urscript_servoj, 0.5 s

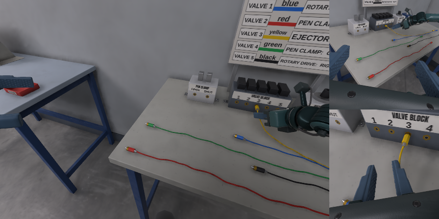R joints 62 81 -72 115 -133 37 43, 537 -354 925, 80 13 -59, 17 -98 2, 27. L joints 18 39 38 131 -67 92 -19, 336 255 1131, 44 -87 -23, -90 -44 -6, 110. Torso joints 339. Base. Head 0 38. Camera 115 0 1279, 79 0 -62, 0 -100 0
servoj([1.0745, 1.4081, -1.2514, 2.0086, -2.3176, 0.6446, 0.7483]) # right
rq_move(192) # right
servoj([0.3220, 0.6796, 0.6643, 2.2778, -1.1684, 1.6133, -0.3239]) # left
rq_move(0) # left
set_torso([0.339])
set_base([0.000, 0.000, 0.0000])
set_head([-0.0001, 0.6646])

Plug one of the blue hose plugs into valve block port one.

servoj([1.0889, 1.4855, -1.2876, 1.9384, -1.5929, 0.4764, -0.1343]) # right
set_base([0.000, 0.000, -0.0001])
